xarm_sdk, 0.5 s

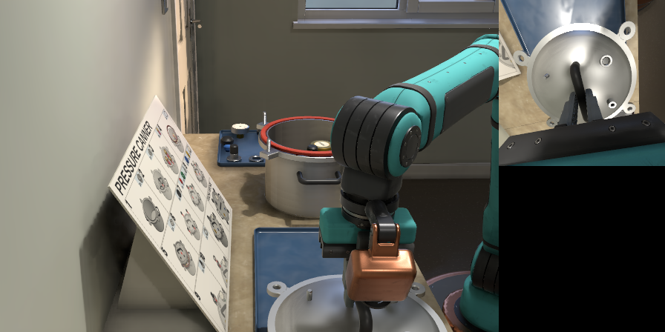R 619 535 990, 0 0 -100, -100 9 0, 16. Camera 820 1115 1439, -9 -91 -40, -100 9 0
arm.set_servo_cartesian([619.2, 535.1, 990.5, 179.9, 0.0, -95.4])
arm.set_gripper_position(121)

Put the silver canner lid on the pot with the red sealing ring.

arm.set_servo_cartesian([610.0, 446.3, 1032.0, 179.9, 0.0, -95.4])
arm.set_gripper_position(2)
